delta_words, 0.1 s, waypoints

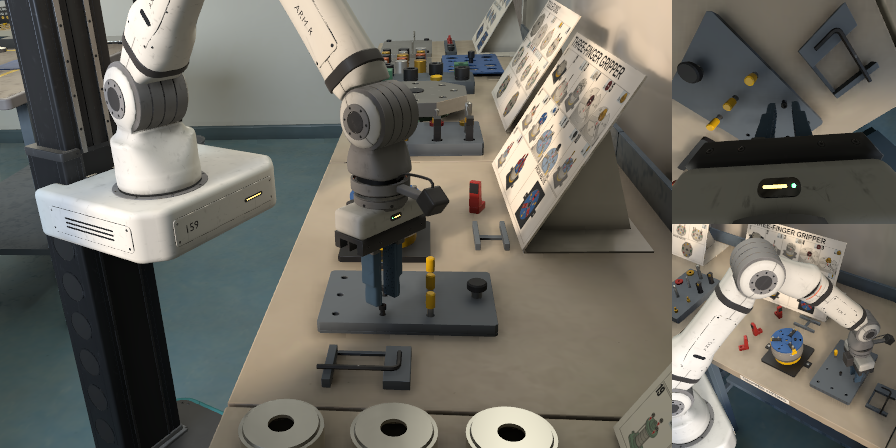R 37 418 769, -1 100 0, -73 -1 -68, 22. Base. Camera 468, -2 39 92, 100 5 0

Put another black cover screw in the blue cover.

R down 11 B501500500
